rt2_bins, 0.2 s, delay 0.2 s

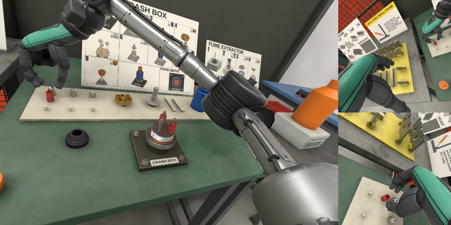R 676 -108 59, 0 0 -100, 50 87 -1, 26, tips 15 26 125, 23 67 126, 6 67 126, -10 40 66, -22 39 59. L 470 83 285, 0 0 -100, -100 0 0, 96, tips 15 12 123, 21 -106 124, 4 -106 125, -13 -107 122, -28 -104 102. Base. Head -42 14. Camera 254 -62 269, 56 -65 -51, -61 -74 27

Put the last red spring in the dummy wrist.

0 128 128 128 128 128 128 187 128 128 128 128 128 128 128 128 128 128 128 128 128 128 128 128 128 128 128 128 128 0 128 128 128 128 128 128 128 128 128 128 128 128 128 128 128 128 128 128 128 128
